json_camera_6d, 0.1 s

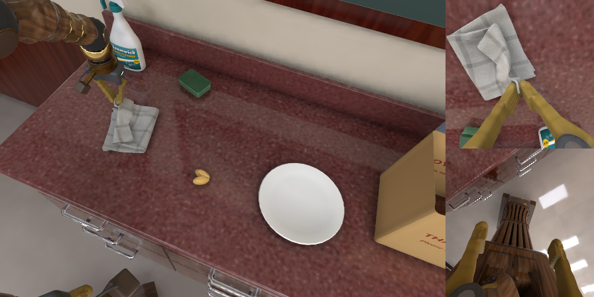R -172 243 346, -5 54 84, 39 79 -48, 100. L -309 -147 798, -6 53 85, -98 -20 6, 1. Camera 1574, 6 -53 -85
{"right": {"position": [-0.172, 0.243, 0.346], "rotation": [0.918, -0.305, 0.253, 0.393, 0.787, -0.476], "gripper": 0.100}, "left": {"position": [-0.309, -0.147, 0.798], "rotation": [-0.200, 0.824, -0.530, -0.978, -0.201, 0.057], "gripper": 0.001}}

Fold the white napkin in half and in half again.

{"right": {"position": [-0.172, 0.243, 0.346], "rotation": [0.918, -0.306, 0.252, 0.393, 0.788, -0.475], "gripper": 0.100}, "left": {"position": [-0.309, -0.147, 0.798], "rotation": [-0.676, 0.602, -0.426, -0.735, -0.597, 0.322], "gripper": 0.000}}
